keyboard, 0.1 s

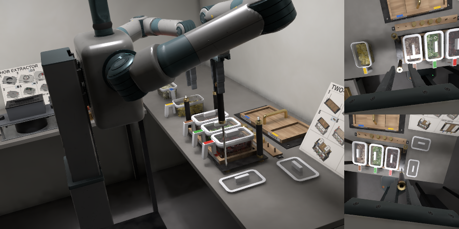R 111 473 1300, 0 100 0, 32 0 -95, 26. L 20 575 1676, 0 100 1, 32 1 -95, 46. Base. Camera 820, -5 39 92, 99 12 0

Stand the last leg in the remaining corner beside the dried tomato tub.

R> x26 L> d28 f3 s1
